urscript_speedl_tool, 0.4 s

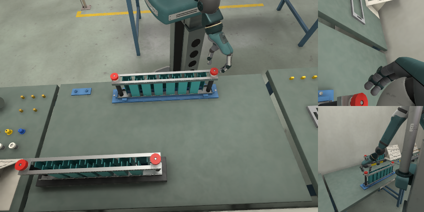R 214 590 535, -18 96 -19, 72 0 -70, 43, tips 15 18 124, 24 76 125, 6 76 125. Base. Camera 773, -4 86 50, 100 4 0

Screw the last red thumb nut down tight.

speedl(in_tool([-0.005, 0.005, 0.003, -0.13, -0.34, -0.37]), a=5)
rq_move(141)
set_thumb([0.000, 0.000, 0.000])
set_index([0.000, 0.000, 0.000])
set_middle([0.000, 0.000, 0.000])
set_base([0.000, 0.000, 0.000])
